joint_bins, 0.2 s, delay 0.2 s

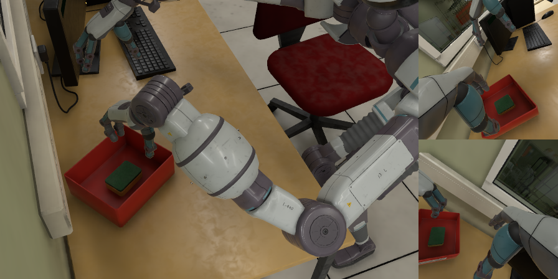R joints 115 46 -53 100 -121 95 -137, 833 -236 306, 0 0 -100, 100 0 0, 119, tips 21 -14 152, 30 130 154, 6 130 155. L joints 104 22 -41 88 67 -89 -7, 843 6 230, 1 0 -100, -55 84 -1, 85, tips 21 -6 153, 30 -110 155, 6 -111 155. Torso joints 284. Camera 944 791 1105, -24 -62 -75, -94 35 1

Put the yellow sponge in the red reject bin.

128 128 128 128 128 128 128 255 128 128 128 128 128 128 128 128 128 125 135 132 137 132 125 129 181 128 128 128 128 128 128 128 128 128 128
